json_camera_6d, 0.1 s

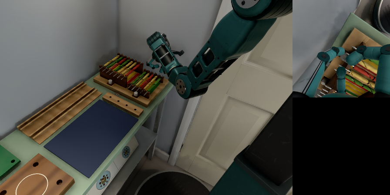R 78 -142 1043, 0 60 80, -51 69 -52, 10, tips 0 0 152, 17 10 112, -17 10 113. Base. Camera 653, 10 -73 -67
{"arm": {"position": [0.078, -0.142, 1.043], "rotation": [0.859, 0.407, -0.311, -0.512, 0.685, -0.518], "gripper": 0.010, "thumb": [0.000, 0.000, 0.152], "index": [0.017, 0.010, 0.112], "middle": [-0.017, 0.010, 0.113]}, "base": [0.000, 0.000, 0.000]}

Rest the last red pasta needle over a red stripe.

{"arm": {"position": [0.076, -0.136, 1.045], "rotation": [0.855, 0.408, -0.319, -0.518, 0.687, -0.510], "gripper": 0.010, "thumb": [0.000, 0.001, 0.153], "index": [0.017, 0.010, 0.112], "middle": [-0.017, 0.010, 0.113]}, "base": [0.000, 0.000, 0.000]}
